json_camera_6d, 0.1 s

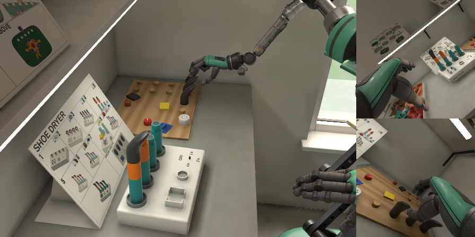R 81 -165 1504, -60 62 50, -79 -57 -23, 44, tips 15 17 124, 23 76 125, 6 76 126, -10 40 66, -21 39 60. L 266 159 671, -56 52 64, 71 70 5, 96, tips 15 12 123, 21 -106 124, 4 -106 125, -13 -107 122, -28 -104 102. Base. Camera 806, 1 -84 -54
{"right": {"position": [0.081, -0.165, 1.504], "rotation": [-0.147, 0.531, -0.835, -0.788, -0.573, -0.226], "gripper": 0.044, "thumb": [0.015, 0.017, 0.124], "index": [0.023, 0.076, 0.125], "middle": [0.006, 0.076, 0.126], "ring": [-0.010, 0.040, 0.066], "little": [-0.021, 0.039, 0.060]}, "left": {"position": [0.266, 0.159, 0.671], "rotation": [0.424, -0.486, 0.764, 0.708, 0.704, 0.055], "gripper": 0.096, "thumb": [0.015, 0.012, 0.123], "index": [0.021, -0.106, 0.124], "middle": [0.004, -0.106, 0.125], "ring": [-0.013, -0.107, 0.122], "little": [-0.028, -0.104, 0.102]}, "base": [0.000, 0.000, 0.000]}

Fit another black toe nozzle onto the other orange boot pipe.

{"right": {"position": [0.077, -0.158, 1.509], "rotation": [-0.149, 0.535, -0.832, -0.787, -0.573, -0.227], "gripper": 0.044, "thumb": [0.015, 0.017, 0.124], "index": [0.024, 0.076, 0.125], "middle": [0.006, 0.076, 0.126], "ring": [-0.010, 0.040, 0.066], "little": [-0.021, 0.039, 0.060]}, "left": {"position": [0.266, 0.159, 0.671], "rotation": [0.424, -0.487, 0.764, 0.708, 0.704, 0.055], "gripper": 0.096, "thumb": [0.015, 0.012, 0.123], "index": [0.021, -0.106, 0.124], "middle": [0.004, -0.106, 0.125], "ring": [-0.013, -0.107, 0.122], "little": [-0.028, -0.104, 0.102]}, "base": [0.000, 0.000, 0.000]}
